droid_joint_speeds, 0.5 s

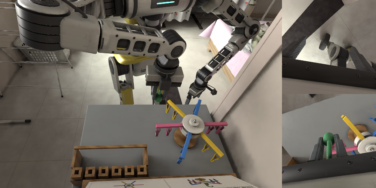R joints 105 38 -109 125 -86 75 -71, 334 -115 963, -1 0 -100, 41 91 0, 26. L joints 48 54 -118 108 -147 48 -81, 219 250 642, 0 0 -100, 26 -97 0, 110. Torso joints 435. Base. Camera 642 -372 1405, -57 34 -74, 43 90 7

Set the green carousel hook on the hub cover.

[-0.05, -0.20, 0.08, -0.35, 0.08, 0.04, -0.87, 1.00, 0.00, 0.00, 0.00, 0.00, 0.00, 0.00, 0.00, 0.00, 0.001, 0.000, 0.000, 0.000]
